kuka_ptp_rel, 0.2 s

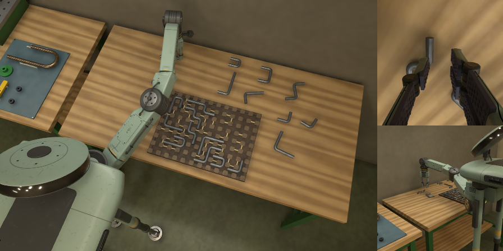R joints 31 110 -96 42 -72 101 66, 886 -104 64, -1 1 -100, -81 -59 0, 30. Torso joints 579. Base. Camera 46 -476 1332, 36 15 -92, 30 -95 -3

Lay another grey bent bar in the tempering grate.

PTP_REL {A1 -3.77, A2 -1.39, A3 -1.11, A4 -5.76, A5 -0.94, A6 -0.01, A7 -0.51}
GRIP(43.8)
